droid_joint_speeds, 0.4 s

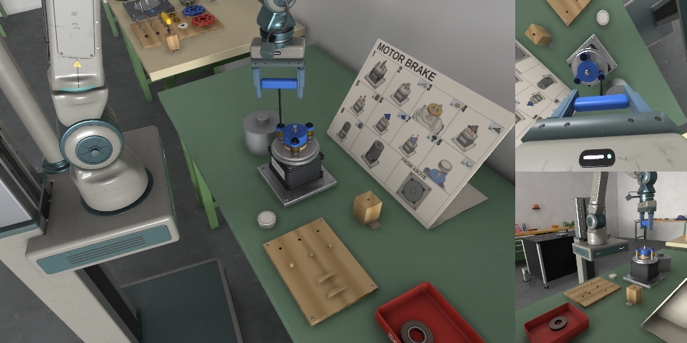R joints -9 11 -4 115 1 55 120, 474 39 263, 0 0 -100, -90 43 0, 84. Torso joints 544. Base. Camera 247 -672 737, 15 70 -70, 95 -29 -8

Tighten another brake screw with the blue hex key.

[-0.19, 0.00, -0.22, -0.01, 0.05, 0.02, 1.72, 0.33, 0.000, 0.000, 0.000, 0.000]
